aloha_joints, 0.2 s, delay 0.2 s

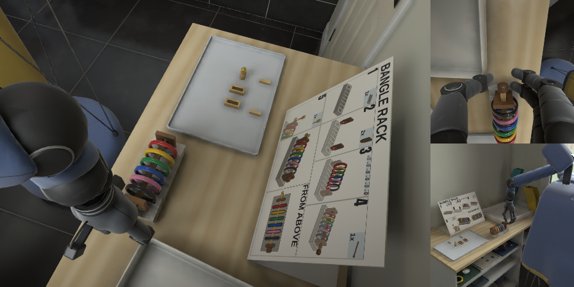R joints 106 53 -122 109 -68 3 -33, 706 -380 73, 0 1 -100, -100 6 0, 34, tips 0 -29 177, 15 28 178, -15 28 178. Torso joints 703. Base. Camera 900 -469 678, -13 48 -86, 93 36 6
[1.844, 0.932, -2.129, 1.897, -1.192, 0.045, -0.578, 0.23, 0.000, -0.029, 0.177, 0.015, 0.028, 0.178, -0.015, 0.028, 0.178, 0.703, 0.000, 0.000, 0.000]

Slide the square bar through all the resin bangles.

[1.871, 0.942, -2.159, 1.885, -1.184, 0.059, -0.603, 0.20, 0.000, -0.026, 0.176, 0.015, 0.026, 0.178, -0.015, 0.026, 0.178, 0.699, 0.000, 0.000, 0.000]
